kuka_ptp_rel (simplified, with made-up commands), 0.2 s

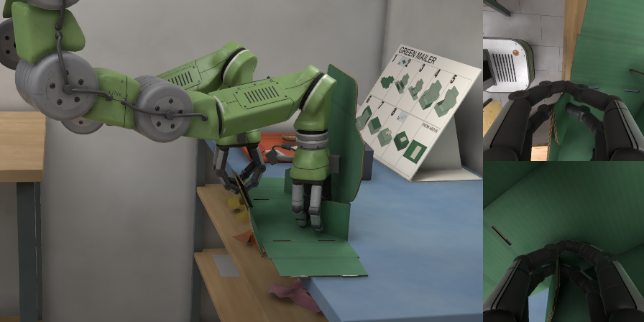R joints -18 6 55 38 37 -116 0, 564 -51 17, 8 -1 -100, 56 83 4, 0, tips 18 -1 144, 18 8 145, -18 -5 141, -18 -17 142. L joints -10 -16 48 83 124 142 -45, 460 129 33, 8 -1 -100, 100 2 8, 0, tips 18 5 139, 18 -2 139, -18 -8 142, -18 10 141. Torso joints 737. Base. Camera 94 -1412 531, 22 94 -27, 97 -22 5

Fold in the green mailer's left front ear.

R: PTP_REL {A1 0.13, A2 0.22, A3 -0.20, A4 -0.13, A5 0.01, A6 0.12, A7 -0.19}
R: SET_thumb({thumb_x 0.5, thumb_y 0.1, thumb_z 1.3})
L: PTP_REL {A1 4.47, A2 -0.66, A3 0.80, A4 -0.47, A5 0.71, A6 -0.13, A7 -4.20}
L: SET_thumb({thumb_x -0.3, thumb_y -0.6, thumb_z 0.1})
L: SET_index({index_x 0.0, index_y -2.3, index_z 2.5})
SET_base({forward 0.0, left 0.0, turn_left 0.05})
